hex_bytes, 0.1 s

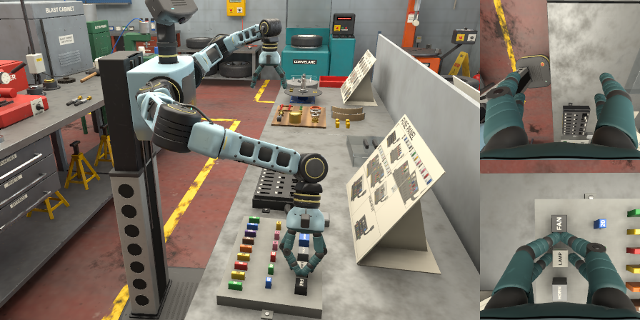R 132 558 676, -8 91 -42, -98 0 19, 0, tips 19 -6 132, 19 7 132, -19 21 131, -19 -19 131. L 116 345 1552, 0 100 0, 98 0 -19, 112, tips 19 66 131, 19 -66 131, -19 -66 131, -19 66 131. Base. Camera 1473, 0 40 92, 100 1 0

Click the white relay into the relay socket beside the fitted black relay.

800800800800800800FFF8008008008008008008008008008007E4802800800800800800800000800800800800800800800800800800800800800800800
